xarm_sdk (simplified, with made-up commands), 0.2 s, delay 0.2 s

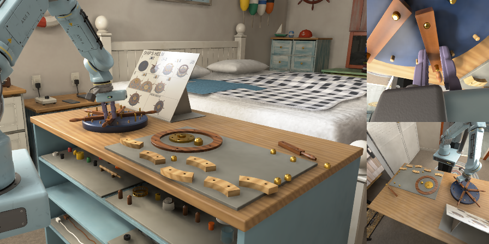R 470 358 52, 9 -7 -99, 82 -56 11, 17. Base. Camera 95 -767 332, 51 82 -25, 85 -53 1
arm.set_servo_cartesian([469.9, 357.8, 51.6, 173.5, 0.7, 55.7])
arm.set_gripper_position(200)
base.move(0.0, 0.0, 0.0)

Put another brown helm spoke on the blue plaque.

arm.set_servo_cartesian([470.0, 357.8, 45.0, 173.4, 0.6, 55.7])
arm.set_gripper_position(0)
base.move(0.1, 0.0, 0.0)
